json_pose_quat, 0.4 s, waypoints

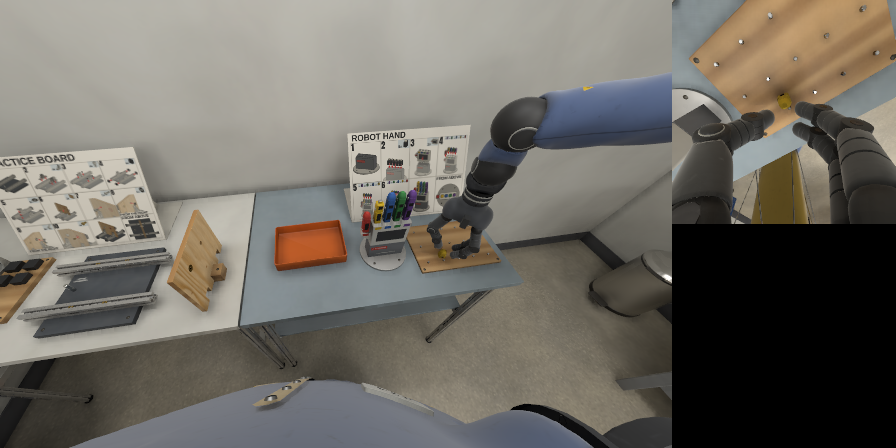R 548 -288 72, -6 1 -100, -41 -91 2, 24, tips 0 -24 176, 15 23 178, -15 23 178. Base. Camera 133 1 615, 66 7 -75, 9 -100 0
{"arm": {"position": [0.548, -0.288, 0.072], "rotation": [0.002, 0.977, -0.210, -0.030], "gripper": 0.024, "thumb": [0.000, -0.024, 0.176], "index": [0.015, 0.023, 0.178], "middle": [-0.015, 0.023, 0.178]}, "base": [0.000, 0.000, 0.000]}

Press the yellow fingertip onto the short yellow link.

{"arm": {"position": [0.551, -0.289, 0.055], "rotation": [0.018, 0.975, -0.210, -0.074], "gripper": 0.025}}
